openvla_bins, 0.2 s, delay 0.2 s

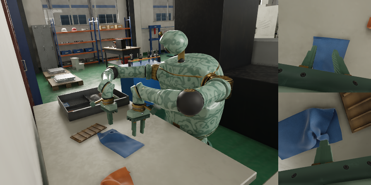R -162 170 1043, 6 95 32, -62 -22 75, 0. L -5 199 914, -3 97 25, -77 13 -63, 40. Base. Camera 570, -7 -94 -32

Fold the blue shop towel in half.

132 136 134 128 127 128 1 124 138 133 132 127 122 92 128 128 128
